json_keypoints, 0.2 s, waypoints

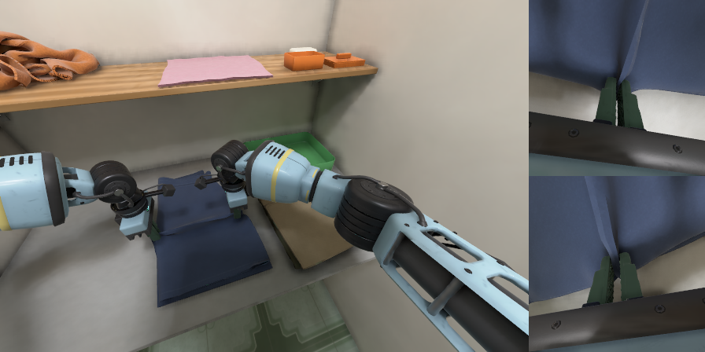R 562 65 841, -1 3 -100, 96 28 0, 10. L 497 288 840, 0 -4 -100, -96 -28 1, 5. Base. Head -3 42. Camera 196 -4 1321, 74 -4 -67, -5 -100 0
{"right": {"points": [563.3, 60.6, 960.8, 547.9, 60.3, 840.9, 576.4, 68.7, 840.9]}, "left": {"points": [497.1, 292.9, 960.1, 485.5, 284.8, 840.3, 509.1, 291.7, 840.1]}, "base": [0.0, 0.0, 0.000], "head": [-0.051, 0.734]}

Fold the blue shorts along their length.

{"right": {"points": [563.6, 60.8, 962.9, 550.2, 61.1, 843.0, 574.7, 68.2, 842.9]}, "left": {"points": [497.5, 292.7, 963.1, 487.7, 285.4, 843.3, 506.9, 291.0, 843.1]}, "base": [-0.1, -0.1, 0.000], "head": [-0.053, 0.734]}
